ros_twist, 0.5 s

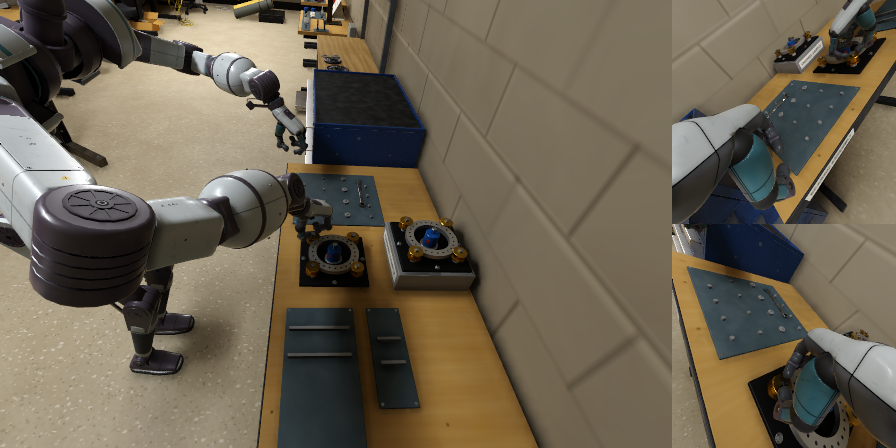R 689 -105 849, 1 -2 -100, 81 58 0, 7, tips 24 39 133, 27 77 136, 9 55 89. L 604 294 904, 0 0 -100, -91 42 0, 9, tips 24 -37 133, 27 -79 135, 8 -54 93. Base. Camera 655 -836 1554, 10 74 -66, 99 -6 8

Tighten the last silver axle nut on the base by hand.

right_twist: {linear: {x: 0.002, y: 0.001, z: 0.000}, angular: {x: -0.02, y: -0.01, z: 0.81}}
right_gripper: {position: 0.006}
right_thumb: {thumb_x: 0.000, thumb_y: 0.000, thumb_z: 0.000}
right_index: {index_x: 0.000, index_y: 0.000, index_z: 0.000}
right_middle: {middle_x: 0.000, middle_y: 0.001, middle_z: 0.002}
left_twist: {linear: {x: 0.000, y: 0.000, z: 0.000}, angular: {x: 0.00, y: 0.00, z: 0.00}}
left_gripper: {position: 0.009}
left_thumb: {thumb_x: 0.000, thumb_y: 0.000, thumb_z: 0.000}
left_index: {index_x: 0.000, index_y: 0.000, index_z: 0.000}
left_middle: {middle_x: 0.000, middle_y: 0.000, middle_z: 0.000}
cmd_vel: {linear: {x: 0.000, y: 0.000}, angular: {z: 0.000}}
